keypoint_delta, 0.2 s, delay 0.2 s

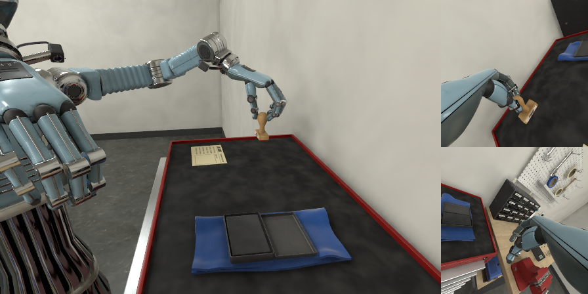R -183 151 266, 0 100 0, 78 0 -63, 39, tips 16 62 127, 25 117 127, 7 118 127, -11 118 122, -28 120 107. L 117 203 725, 0 100 0, -93 0 37, 23, tips 16 -70 129, 25 -110 128, 7 -110 128, -11 -104 122, -27 -107 106. Camera 1305, -1 39 92, 100 2 0

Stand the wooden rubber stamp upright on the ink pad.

R500500500500499500500499500t500499500i500501501m500500500r500500500l500500500 L478501404518501494490500505t502491498i499506499m500504499r500500500l500500500
